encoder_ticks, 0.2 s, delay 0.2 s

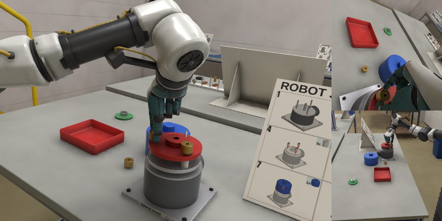R joints 62 50 43 62 -102 -71, 497 -583 151, 0 0 -100, 70 71 0, 15, tips 17 25 124, 16 66 124, 6 45 63, -10 42 57, -22 42 51. Torso joints 335. Base. Camera 79 -900 387, 77 54 -33, 60 -80 8
2756,2611,2542,2750,891,1240,15,17,25,124,16,66,124,6,45,63,-10,42,57,-22,42,51,335,0,0,2048

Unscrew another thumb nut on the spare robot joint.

2606,2665,2724,2840,980,1443,14,17,26,123,16,66,124,6,44,63,-10,41,56,-21,41,51,335,0,0,2048
